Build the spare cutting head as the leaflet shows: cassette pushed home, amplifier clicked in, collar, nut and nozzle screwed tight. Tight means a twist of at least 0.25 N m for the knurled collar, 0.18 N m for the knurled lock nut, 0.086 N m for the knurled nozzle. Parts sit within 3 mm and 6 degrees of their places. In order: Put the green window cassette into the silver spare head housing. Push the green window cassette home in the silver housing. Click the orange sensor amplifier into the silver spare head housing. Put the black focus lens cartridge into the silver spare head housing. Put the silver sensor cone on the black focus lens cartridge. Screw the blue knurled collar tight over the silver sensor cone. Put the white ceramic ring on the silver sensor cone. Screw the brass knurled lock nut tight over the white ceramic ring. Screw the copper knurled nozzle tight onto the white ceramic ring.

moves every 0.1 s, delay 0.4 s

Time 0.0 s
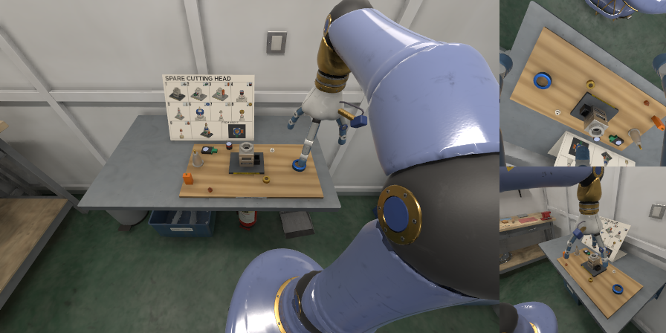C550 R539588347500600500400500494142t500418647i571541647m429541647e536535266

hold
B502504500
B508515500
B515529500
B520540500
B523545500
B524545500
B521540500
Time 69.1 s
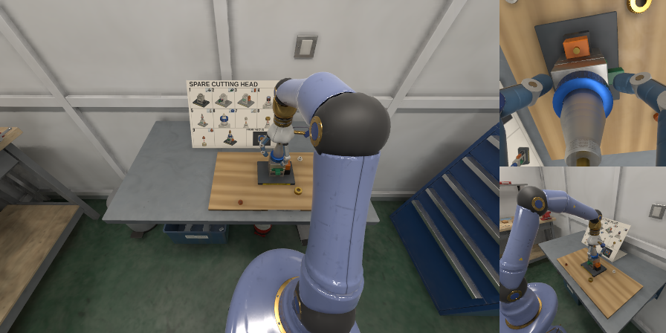C550 R525634380500600500454500411069t500458646i537521646m463522647e534545304

Rt500503499i494497499m505497499
R500500500t500508497i489494496m510494496
Rt500513496i483491494m515491494
Rm514492495
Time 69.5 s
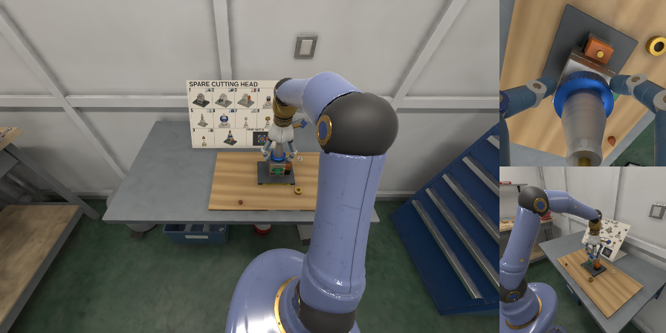C550 R525634380500600500493500400055t500464647i532518647m470517647e535545304

hold
Ri485491495
hold
R500499500500504500500
R500499500500525500500e493500499
R500499500500547500500
R499499500500558500500
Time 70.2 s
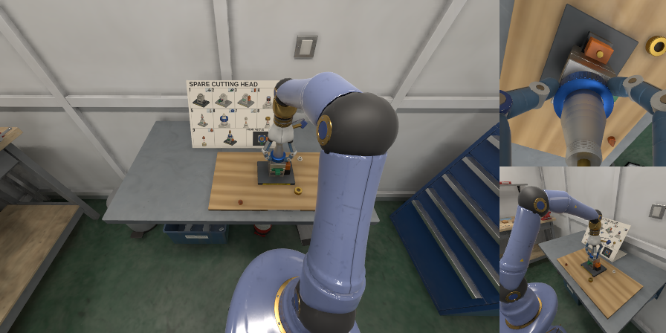C550 R525634380500600500492500400053t500465646i531518646m471517646e535545304

R499499500500560500500
R499499500500559500500
R500499499500559500500
R500499499500560500500
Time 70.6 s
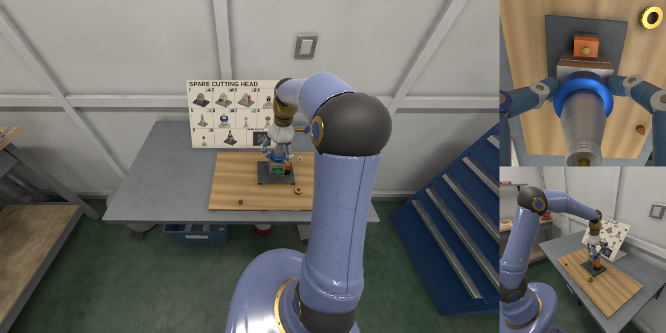C550 R525634380500600500438500422053t500465646i531517646m472517646e532545303

R499499499500560500500
R499499499500560501500
R499499499500560501500e489501499
R499499499499560500500
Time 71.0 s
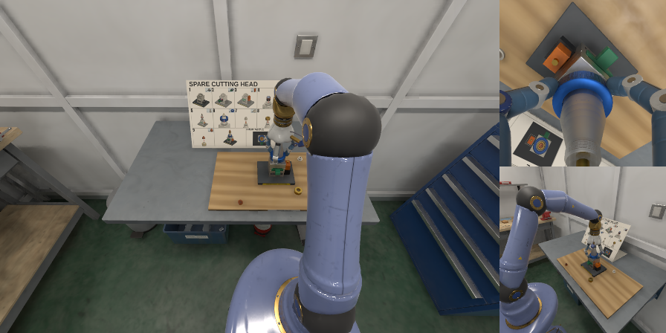C550 R525634380500600500400500500053t500465646i531517646m471516646e529545303

R498499499499559500500
R498499499500559500500i487491495m514492495
R498499499500560500500
R498500499500560500500
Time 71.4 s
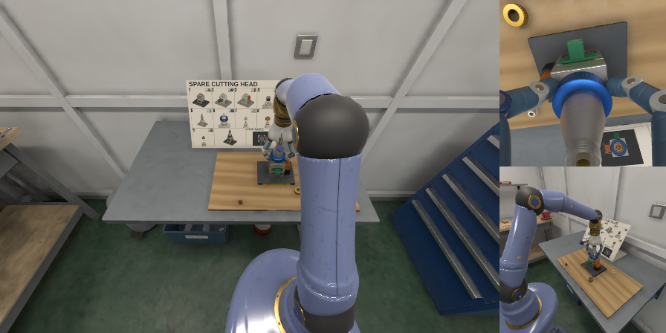C550 R525634380500600500438500578053t500465646i530517646m470516646e524545303

R498499499500560500500
R498499500500559500500
R499500500500559500500e486503500
R499500500500559500500
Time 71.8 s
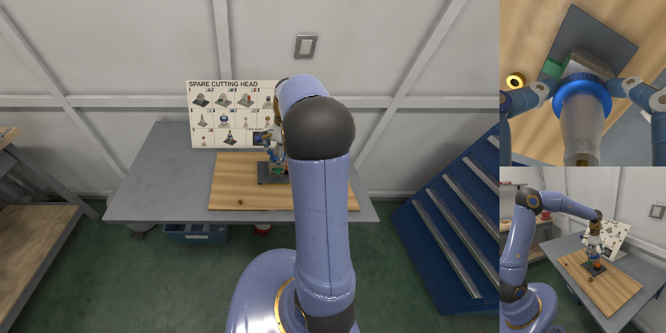C550 R525634380500600500523500597053t500465646i529517646m470516646e520546303

R498500500500560500500
R498500500501560500500
R498500500500560500500i488490496m515490495
R499500500500559500500
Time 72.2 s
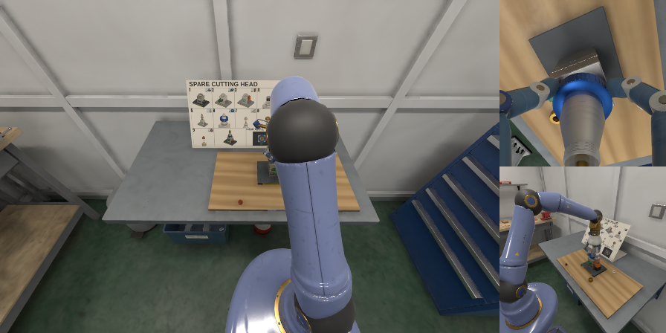C550 R525634380500600500590500543052t500466646i529517646m470517646e515548303

R499500500500559500500e482508501
R499499500500560500500
R499500501500556500500t500508498i489493497m510492497
R499500500500536500500t500503499i496498499m503497499
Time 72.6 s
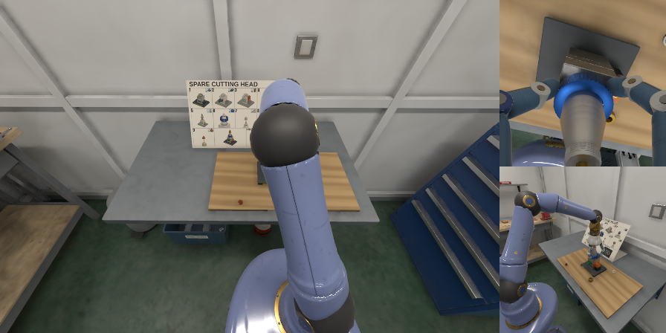C550 R525634380500600500590500456053t500466646i530517646m471518646e510549303

R499499500500511500500t500499500i500501500m499500500
R500500500500480500500t500499500i500501500m498500500
R500500501500456500500t500498500i500501500m498501500
R500500501500445500500t500498500i501500500m498501500
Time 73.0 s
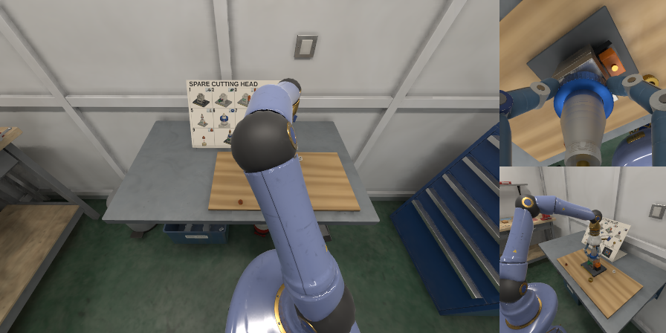C550 R525634380500600500536500407053t500466646i532517646m471518646e503552304

R500499500500443500500t500495500i504501500m495503500
R500499500500444500500t500495500i505502499m494503500
R500499500500444500500i504502499m495502500
R500500500500444500500t500497500i501502500
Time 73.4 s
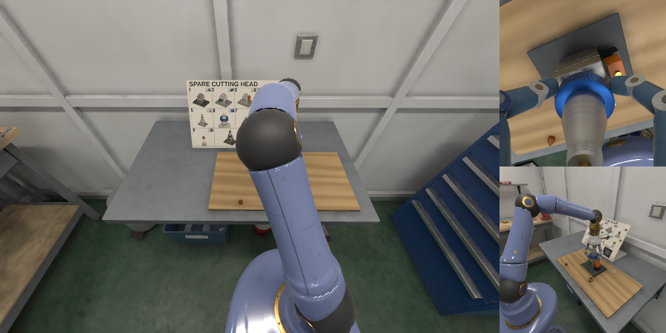C550 R525634380500600500584500446059t500463646i533519647m468519646e508550303

R501500500500444500500
R501500500500444500500e509497500
R500500500500444501500
R500500500500444501500
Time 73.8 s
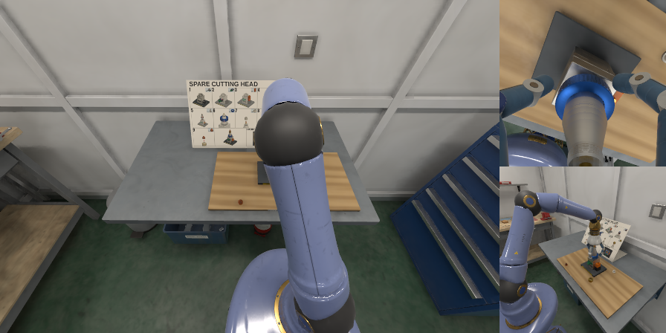C550 R524634380500600500599500517068t500459646i537521646m463521646e514548303

R500499500500444500500
R500499500500444500500
R500500500500444500500
R501500500500444500500
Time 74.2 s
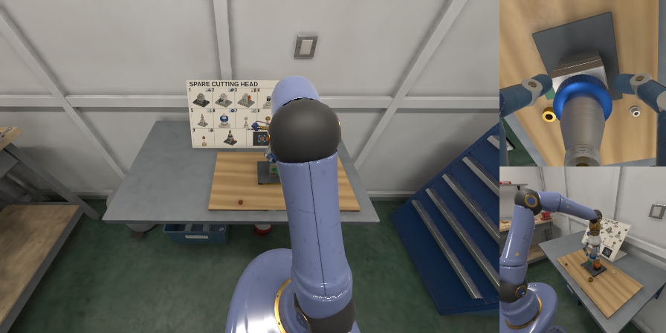C550 R525634380500600500543500590069t500458646i537522646m463521646e519546303

R500500500500448500500t500502500i498498500m502499500
R500499500500468500500t500508500i493496500m507496500
R500499500500488500500t500511500i490494500m510495500
Rt500502500i499499500m501500500
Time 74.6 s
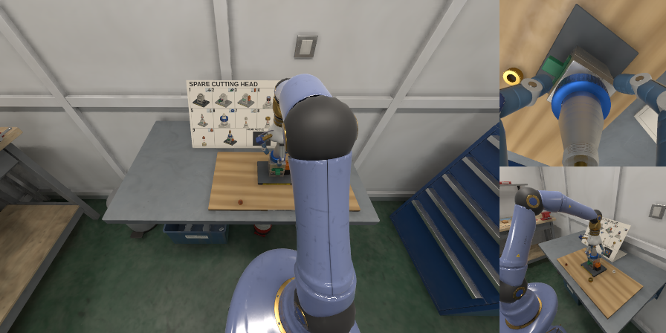C550 R525634380500600500462500592069t500458646i537522646m463521646e523546303

Rt500502499i496497499m504498499
Rt500507498i491495497m509494497
R500500500500504500500t500513497i485491495m516491495
R500500500500523500500t500512497
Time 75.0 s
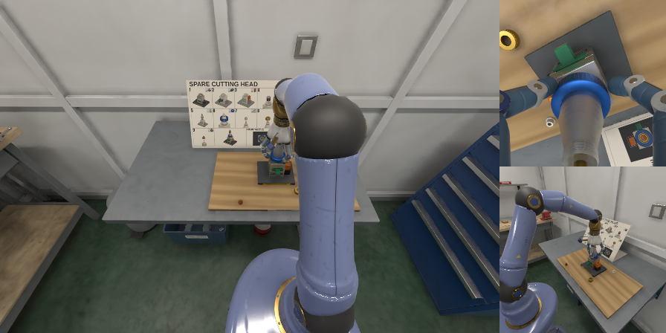C550 R525634380500600500444500583057t500463647i531518647m468519646e525545303

R500500500500542500500t500514496i485492495m516491495e490502500
R499500500500551500500m515490495
R499500500500553500500
R500500500500553500500
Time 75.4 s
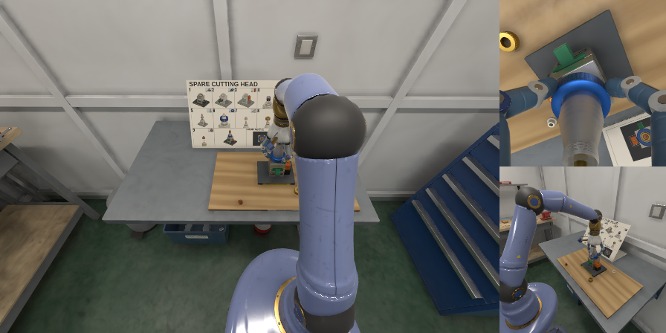C550 R525634380500600500457500590053t500464646i529516646m471518646e524545303

R500500500500553500500
R499500500500553500500
R499500500500553500500
R499500500500553500500
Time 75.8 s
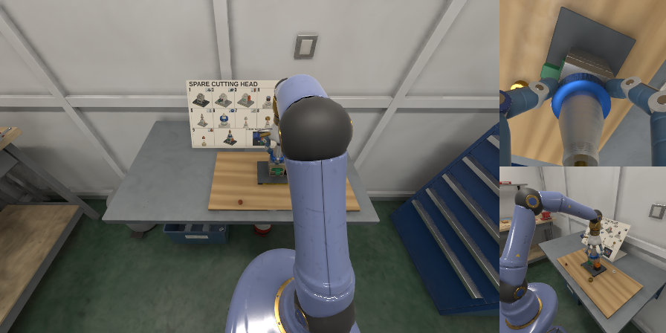C550 R525634380500600500542500591052t500465646i528517646m470518646e520546303

R499500500500553500500i486490495e486503500
R499500500500553500500
R499500500500553500500
R499500500500553500500t500512497i484491494m514487494
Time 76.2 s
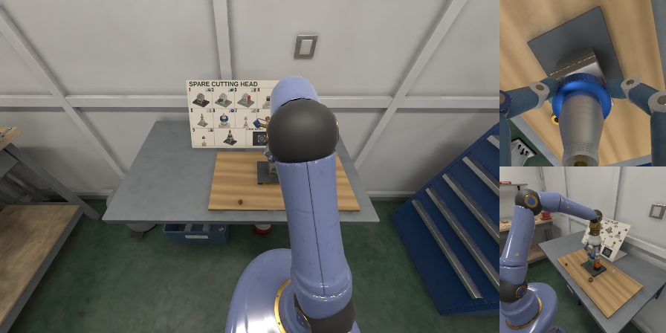C550 R525634380500600500591500542052t500465646i528517646m470518646e516547303

R499500499500553500500i482495494m512482494
R499500499500553500500i481500494m510479494
R499500499500550500500i479502495m508477495
R499500499500532500500i477505495e488506501
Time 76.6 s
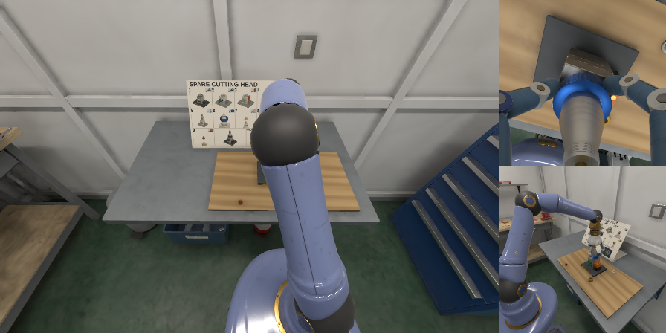C550 R525634380500600500590500456052t500467646i531511646m474524646e510549304

R499500500500512500500
Rt500510497i477504494m514484494
Ri476505494
Rt500507498i482500496m512490496
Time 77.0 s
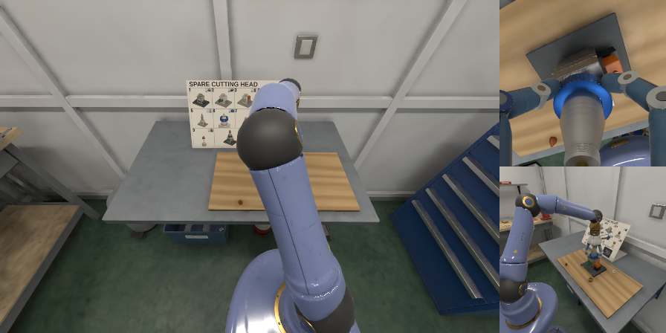C550 R525634380500600500553500415052t500467646i532511646m470518646e505552304

Rt500502499i494500499m504496499
R499500499t500499500i501499500m499500500
Rt500499500i501500500m498500500
Rt500498500i501501500m498501500
R500500499500501500500t500498500i500502500m497501500
Rt500494500i503505500m495503500
Rt500491500i506508500m493504500
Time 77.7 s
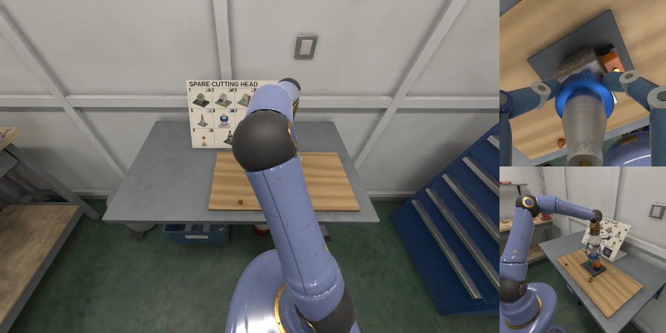C550 R525634380500600500552500414055t500466646i535511646m469518646e505552304

Ri505510500m495503500
Ri502507500m497502500
hold
Ri499501500
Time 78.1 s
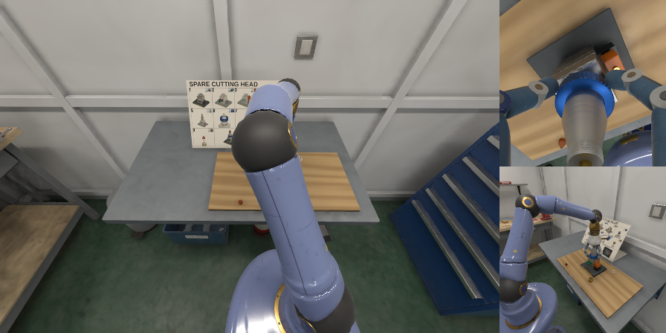C550 R525634380500600500551500414062t500462646i537514647m465520646e505552304

hold
hold
R501497500
R500487501
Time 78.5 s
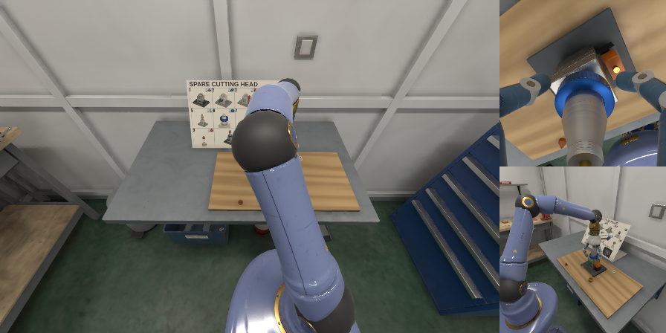C550 R525634380500600500551500414073t500456646i540523647m462522646e505552304

R500476502
R500464501
R503456500500499500500t500502500i497499500m502499500
R514464502500493500500t500508500i493496500m507496500
R525479505499485500500t500511500i489494500m510494500
R534495509499479500500t500511500i490494500m510494500
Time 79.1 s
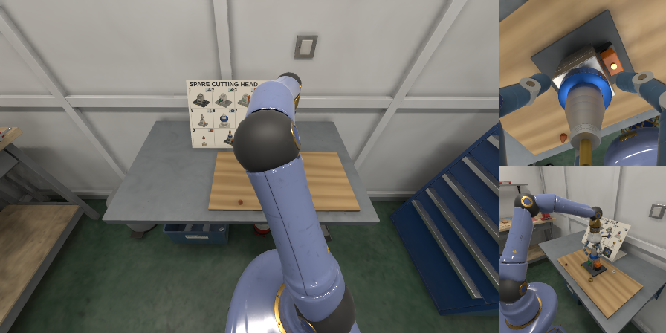C550 R525624381500600500551500414073t500456646i540523647m461522646e506550302

R538507511500475500500t500511500i489494500m510494500
R536517513500474500500t500511500i489494500m510494500
R529524514500474500500t500502500i496498499m503498499
R521532516501473500500t500506498i491495497m509495497
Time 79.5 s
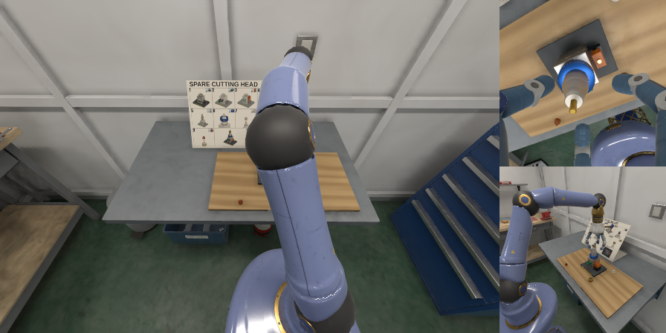C550 R532614382500600500563500423057t500464646i532519647m468518646e513549305

R515537517501473500500t500503500i497498500m503499500
R513539518501473500500t500504499i495497499m505498499
R513540518501474500500t500498502i501501502m498501502
R512540517501474500500t500499500i499499500m501500500
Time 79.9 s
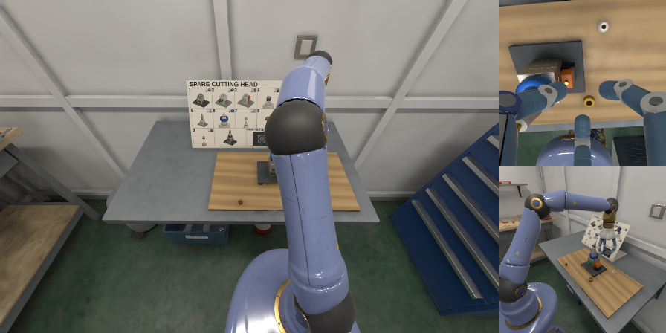C550 R546622388500600499588500453037t500473646i523513646m477513646e519553313

R510537517501476500500t500505499i493496498m506496498
R508529513501481500500t500501500i499499500m501499500
R505521509501486500500t500505499i494496498m506496498
R502510504501493500500t500498502i505503502m496502502
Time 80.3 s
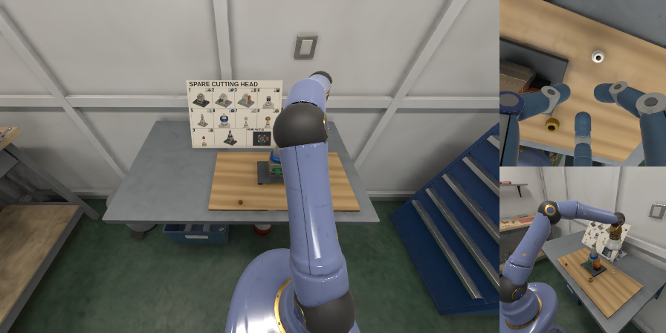C550 R552642397500600499600500496031t500475646i519511646m480512646e523561323

R501503501t500499501
hold
Rt500499500i502501500
R500501500
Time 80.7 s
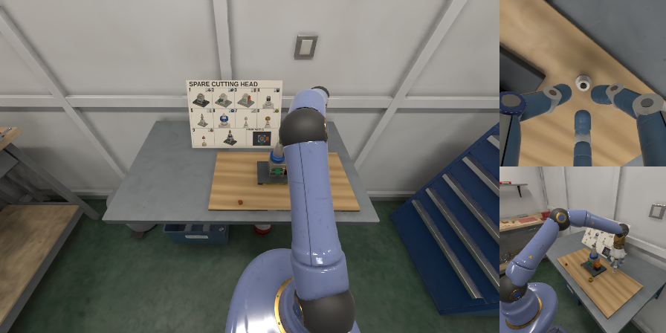C550 R555651401500600500598500518021t500479645i515509645m484509645e526566329

R499508499
R499515499
R499515500
R500511500e496505503
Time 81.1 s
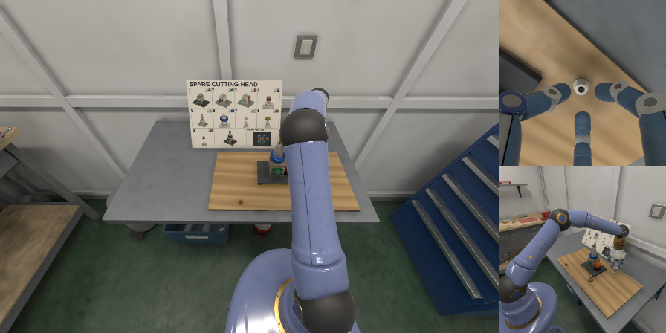C550 R555652401500600500598500518029t500477647i520511647m480511647e526566328

R500506499
hold
hold
hold
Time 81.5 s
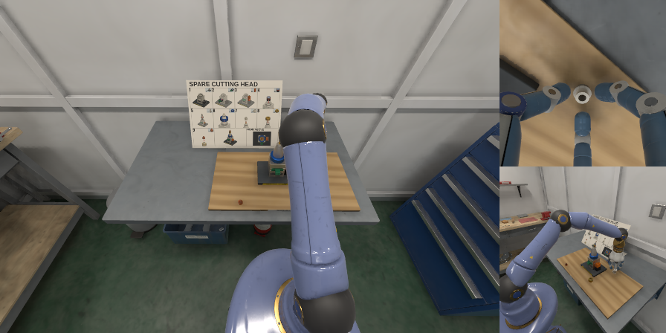C550 R554658401500600500598500518029t500477647i519511646m480511647e525568330

Rt500505500i496498500m505498500
hold
Rt500505500m505497500
Rt500505500i496498500m505497500
Rt500505500i496498500m505497500
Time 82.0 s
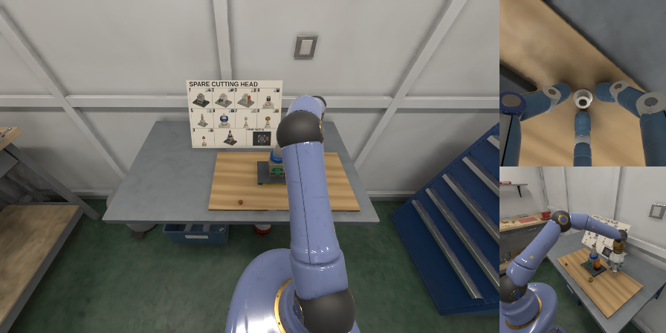C550 R554658401500600500598500518029t500477647i519511646m480511647e525568330

Rt500505500i496498500m505497500
Rt500505500i496497500m505497500
Rt500501500i500499500m501499499
Rt500503498i495497498m505497497
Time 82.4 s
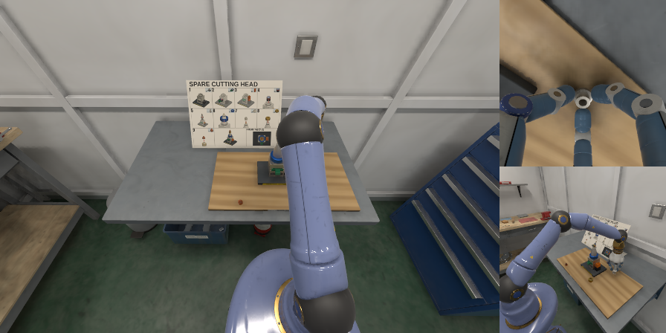C550 R554658401500600500598500518017t500484647i515509646m486508647e525568330

Rt500507496i491495495m509495494
Rt500509495i488494493m512493493
Rm511494494
hold
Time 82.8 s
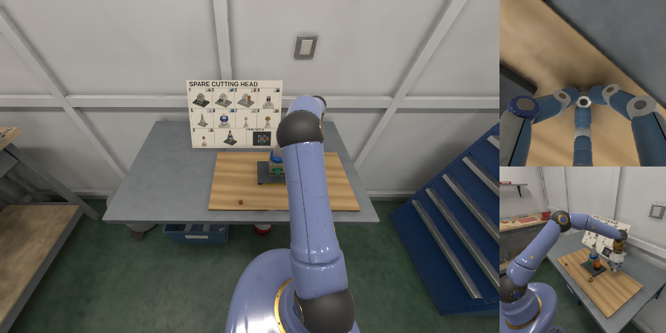C550 R554658401500600500598500518012t500486647i514508647m488507647e525568330

Ri490494494
Rt500505498i493496497m507496497
hold
hold
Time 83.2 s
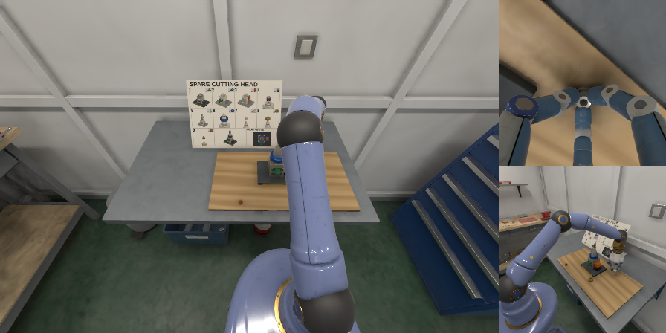C550 R554658401500600500598500518010t500488646i512507646m490506646e525568330

R499493500500499500500i493496496m507495496
R497485499500497500500
R494477496500491500500
R490472494500485500500
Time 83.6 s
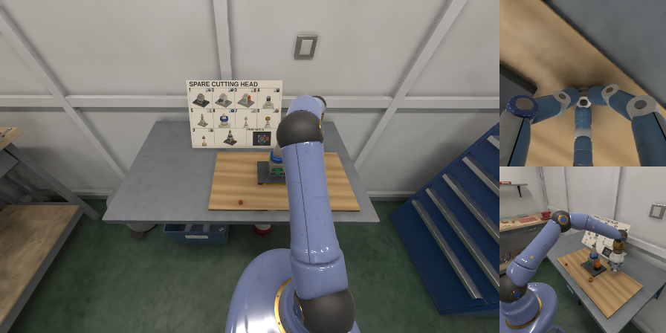C550 R554658401500600500598500518010t500487646i513507647m489507647e525568330

R486466492500478500500
R484461490499474500500t500507497i491496496m508495496
R483459489499472500500t500507496i490495495m509494495
R483459489500472500500t500508496i489494494m510494494
